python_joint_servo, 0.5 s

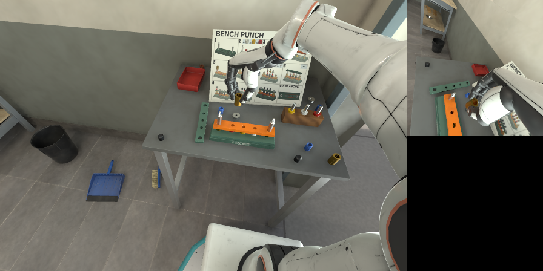R joints -6 -7 108 12 62 -69, 542 149 177, 0 -1 -100, 70 72 -1, 15, tips 21 48 176, 33 84 178, 8 85 177, -15 61 80, -31 59 72. Torso joints 376. Base. Camera 16 171 597, 62 12 -78, 19 -98 0
arm.servo_j([-0.097, -0.120, 1.890, 0.215, 1.076, -1.212])
arm.gripper.move(0.015)
arm.move_thumb(0.021, 0.048, 0.176)
arm.move_index(0.033, 0.084, 0.178)
arm.move_middle(0.008, 0.085, 0.177)
arm.move_ring(-0.015, 0.061, 0.080)
arm.move_little(-0.031, 0.059, 0.072)
torso.move(0.376)
base.move(0.000, 0.000, 0.000)

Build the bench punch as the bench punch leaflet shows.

arm.servo_j([-0.278, -0.191, 2.019, 0.137, 0.870, -0.838])
arm.gripper.move(0.001)
arm.move_thumb(0.022, 0.058, 0.173)
arm.move_index(0.032, 0.078, 0.176)
arm.move_middle(0.008, 0.081, 0.176)
arm.move_ring(-0.015, 0.062, 0.079)
arm.move_little(-0.030, 0.059, 0.072)
